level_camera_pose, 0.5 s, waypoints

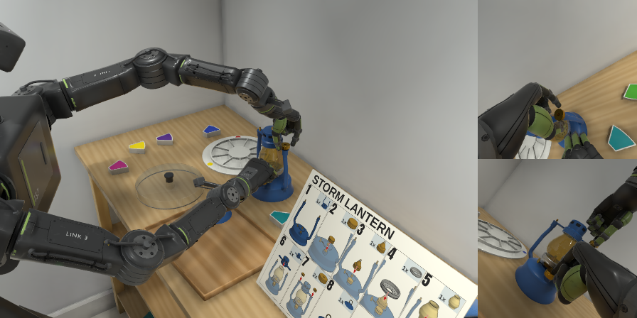R 53 802 1183, 39 72 58, 41 -70 59, 0, tips 21 44 81, 17 48 125, 6 44 74, -10 40 66, -22 38 60. L 112 684 1174, 0 100 0, -78 0 -63, 15, tips 11 -26 124, 19 -69 125, 7 -44 73, -10 -41 65, -22 -40 59. Base. Camera 870, -1 53 85, 100 2 0
R513700546539572558541430559000t500500500i500500500m500500500r500500500l500500500 L528671544500600500422500437015t500500500i500500500m500500500r500500500l500500500 B500500500

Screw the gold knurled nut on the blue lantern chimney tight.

R513705545539573556542432560000i503485493r500499500l500501500 L528671544500600500422500437000t502485497i498517497m500500499
